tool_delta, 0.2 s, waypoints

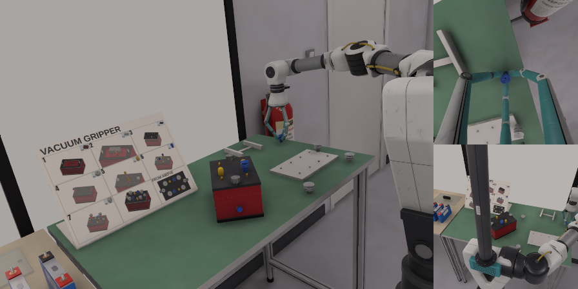R 223 489 1415, 0 100 0, 99 0 -13, 16, tips 0 -13 198, 11 7 199, -14 8 199. Base. Camera 517, -4 33 94, 99 13 0

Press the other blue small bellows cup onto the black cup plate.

R494497472505507500485t500509497i487492495m513493495 B500500500
